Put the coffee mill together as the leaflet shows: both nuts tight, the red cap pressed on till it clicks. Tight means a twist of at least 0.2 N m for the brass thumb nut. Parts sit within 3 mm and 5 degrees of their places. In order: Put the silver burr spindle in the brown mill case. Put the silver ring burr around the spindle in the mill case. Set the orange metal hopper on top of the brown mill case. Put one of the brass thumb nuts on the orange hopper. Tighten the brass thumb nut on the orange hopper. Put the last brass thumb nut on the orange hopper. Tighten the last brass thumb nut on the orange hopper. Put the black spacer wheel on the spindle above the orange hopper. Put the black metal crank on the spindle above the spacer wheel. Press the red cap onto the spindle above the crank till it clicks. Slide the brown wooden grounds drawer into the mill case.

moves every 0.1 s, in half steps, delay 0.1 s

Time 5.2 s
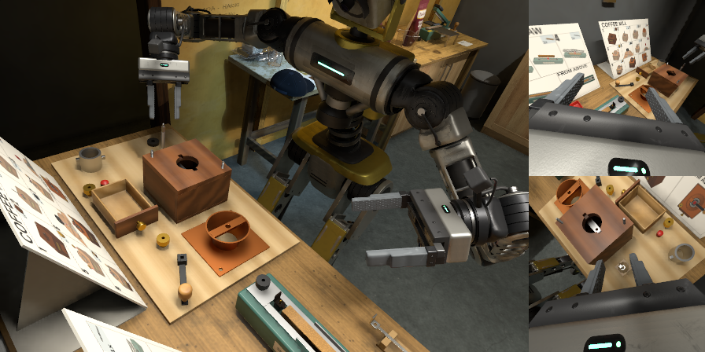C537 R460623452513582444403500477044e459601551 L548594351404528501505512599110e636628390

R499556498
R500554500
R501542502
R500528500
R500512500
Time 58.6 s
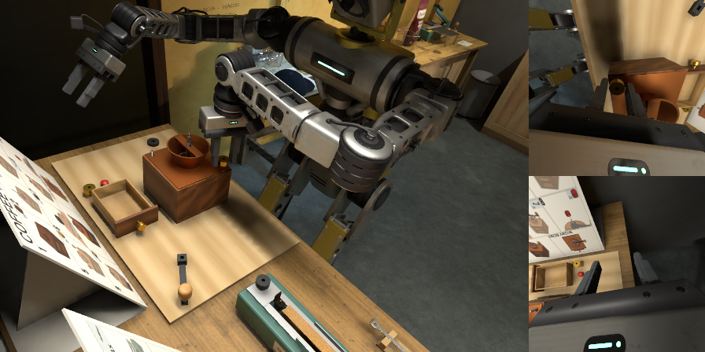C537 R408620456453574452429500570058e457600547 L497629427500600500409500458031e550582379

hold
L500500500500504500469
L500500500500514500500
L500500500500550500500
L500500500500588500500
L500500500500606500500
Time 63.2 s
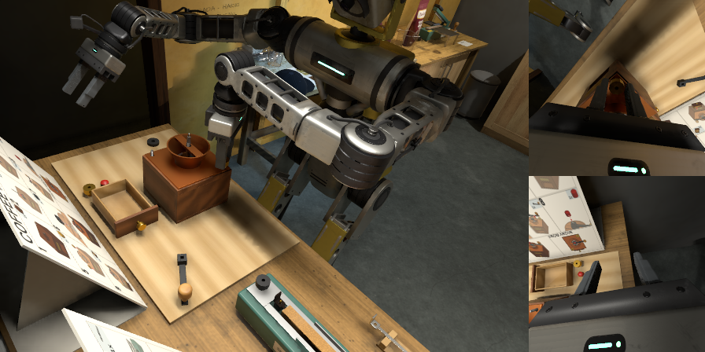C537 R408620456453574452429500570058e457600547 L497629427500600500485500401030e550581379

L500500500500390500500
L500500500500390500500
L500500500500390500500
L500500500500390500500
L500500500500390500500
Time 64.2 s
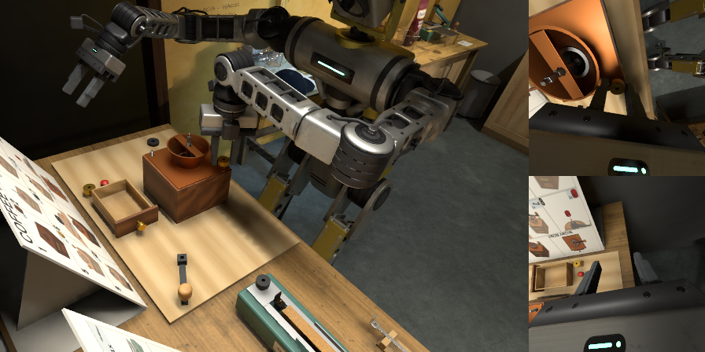C537 R408620456453574452429500570058e457600547 L497629427501600500595500532030e550580379

L500500500500390500500
L501500502500390500500
L501500502500390500500
L500500500500390500500
L500500500500390500500
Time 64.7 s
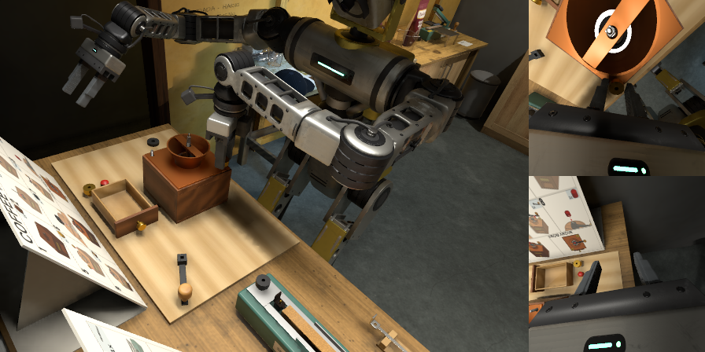C537 R408620456453574452429500570058e457601546 L497629427500600500523500597030e550581379

L500500500500390500500
L500500500500390500500
L499500498500388500500
L500500500500388500500
L500500500500390500500
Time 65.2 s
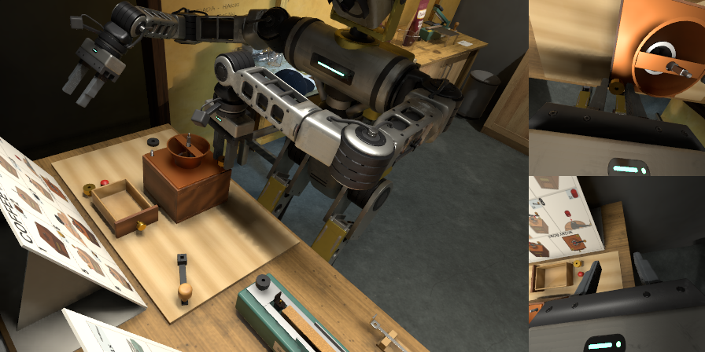C537 R408620456453574452429500570058e457601546 L497629427500600500428500570030e550581379

L500500500499390498500
L500500500499390498500
L500500500500390500500
L500500500500398500500
L502500499500436500500
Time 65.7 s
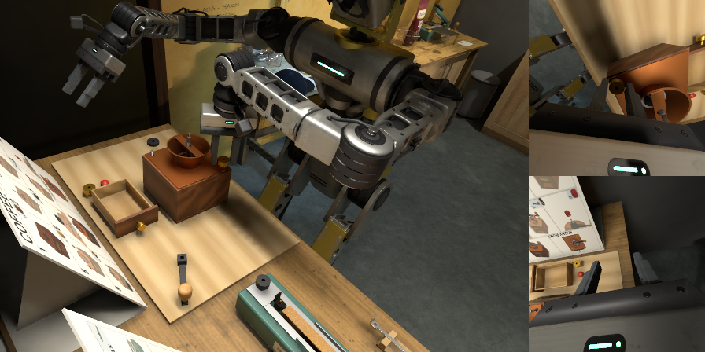C537 R408620456453574452429500570058e457601546 L497629427500600500403500476030e550581379

L500500500500476500500
hold
hold
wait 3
L500502500
hold
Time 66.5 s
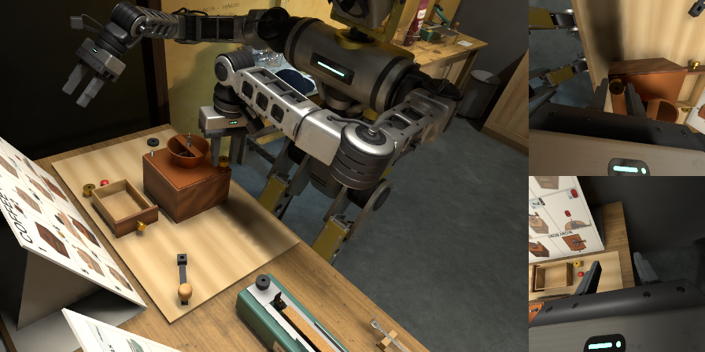C537 R408620456453574452429500570058e457601546 L497629427500600500409500458030e550581379

hold
hold
L500500500500504500470
L500500500500514500500
L500500500500552500500
L500500500500590500500
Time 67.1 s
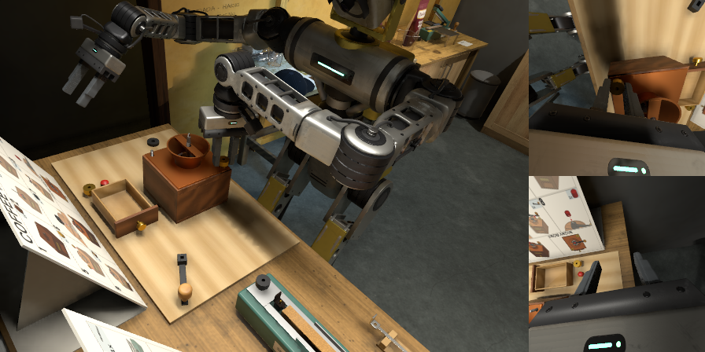C537 R408620456453574452429500570058e457601546 L497629427500600500406500466023e550581379

L500500500500608500500
L500500500500612500500
L500500500500614500500
L500500500500614500500
L500500500500612500500
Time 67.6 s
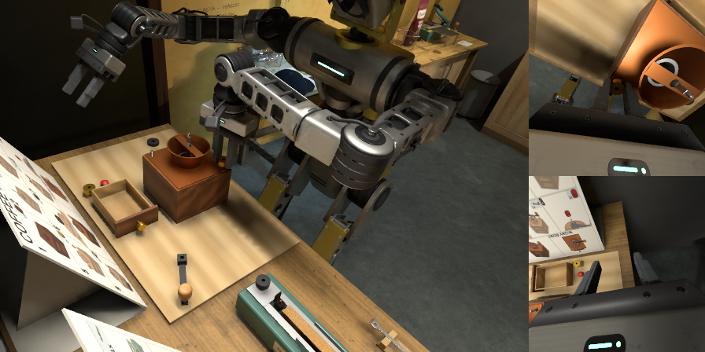C537 R408620456453574452429500570058e457601546 L497630427500600500421500561023e550581379

L500500500500612500500
L500500500500612500500
L500500500501612502500
L500498500501614502500
L500498500500614500500
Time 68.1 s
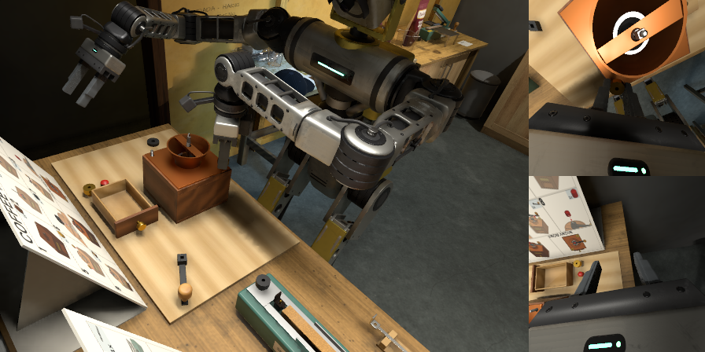C537 R408620456453574452429500570058e457601546 L497630427500600500513500599023e550581379

L500498500500612500500
L500498500500612500500
L500498500500612500500
L500498500500614500500
L500498500500614500500
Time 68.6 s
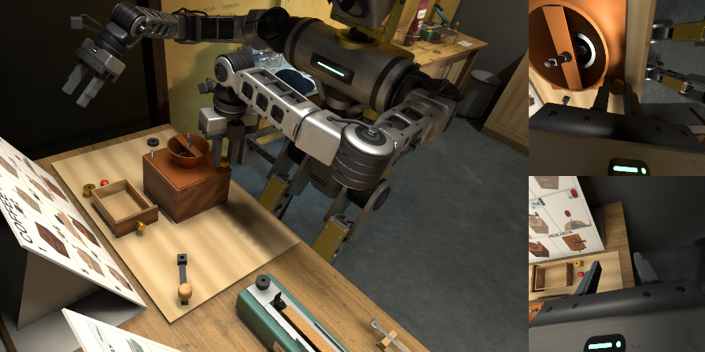C537 R408620456453574452429500570058e457601546 L497630427500600500592500539023e550581379

L500498500500612500500
L500498500500612500500
L500498500500612500500
L500498500500612500500
L500498500500606500500
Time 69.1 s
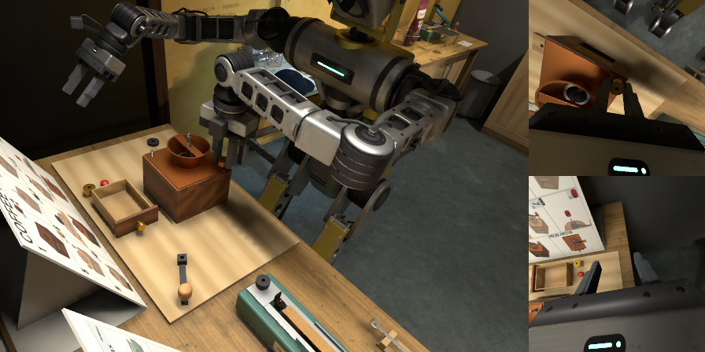C537 R408620456453574452429500570058e457601546 L497630427500600500580500440023e550581379

L500498500500568500500
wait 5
L500496500
hold
hold
L500496500500522500500
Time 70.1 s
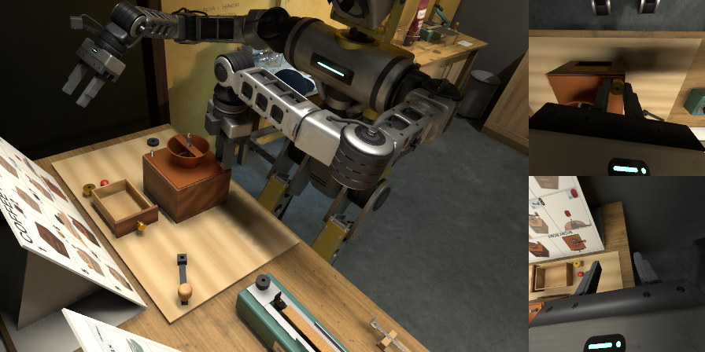C537 R408620456453574452429500570058e457601546 L497630427500600500550500413023e550581379

L500496500500540500500
L500496500500532500500
hold
hold
L501496502500522500500
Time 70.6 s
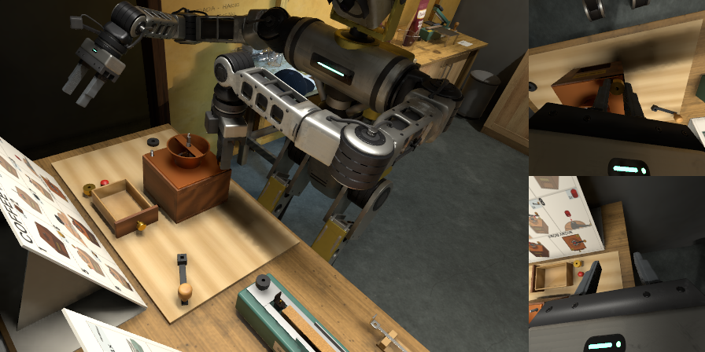C537 R408620455453574452429500570058e457601546 L497630427500600500533500406023e550581379

L501496502500540500500
L501496502500532500500
hold
hold
R503502497502496499488 L501496502500504500514
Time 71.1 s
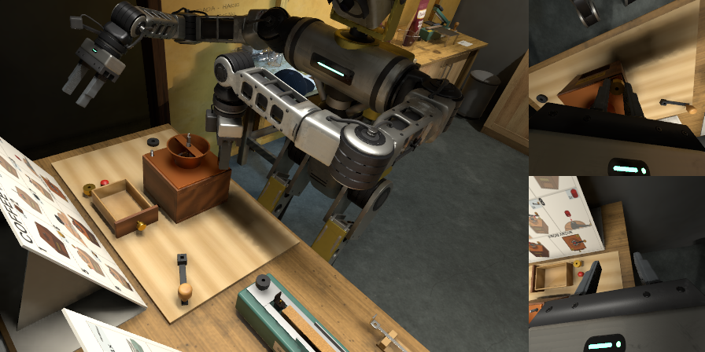C537 R408620455453574452429500570058e457601546 L497630427500600500515500401023e550581379

R506504493503490497500 L501494502500504500507
R507506486505480496500 L500484500
R511508480507472495500 L499472498500500500500
R514512477508468494500 L501452497502494499500
R514512477510466494500 L503440497501486497500
